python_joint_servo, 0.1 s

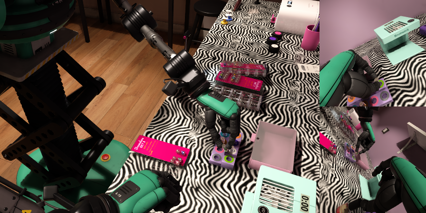R joints -58 116 28 83 26 45 36, 558 -319 115, 48 32 -82, 24 85 47, 40, tips 15 9 125, 15 84 126, 6 43 74, -10 40 66, -22 40 60. L joints 48 6 -53 79 2 -55 59, 624 -88 73, 26 -28 -93, -96 4 -28, 0, tips 15 -35 124, 16 -57 125, 6 -43 68, -10 -41 61, -22 -39 55. Torso joints 229. Camera 658 -595 614, -28 70 -66, 93 37 0
right.servo_j([-1.019, 2.016, 0.481, 1.453, 0.451, 0.778, 0.623])
right.gripper.move(0.040)
right.move_thumb(0.015, 0.009, 0.125)
right.move_index(0.015, 0.084, 0.126)
right.move_middle(0.006, 0.043, 0.074)
right.move_ring(-0.010, 0.040, 0.066)
right.move_little(-0.022, 0.040, 0.060)
left.servo_j([0.846, 0.099, -0.920, 1.379, 0.030, -0.958, 1.029])
left.gripper.move(0.000)
left.move_thumb(0.015, -0.035, 0.124)
left.move_index(0.016, -0.057, 0.125)
left.move_middle(0.006, -0.043, 0.068)
left.move_ring(-0.010, -0.041, 0.061)
left.move_little(-0.022, -0.039, 0.055)
torso.move(0.229)

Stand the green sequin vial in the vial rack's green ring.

right.gripper.move(0.039)
right.move_thumb(0.015, 0.008, 0.124)
right.move_little(-0.021, 0.039, 0.059)
left.servo_j([0.840, 0.060, -0.859, 1.332, 0.040, -0.982, 1.105])
left.move_thumb(0.016, -0.039, 0.123)
left.move_index(0.017, -0.053, 0.124)
left.move_little(-0.021, -0.039, 0.056)
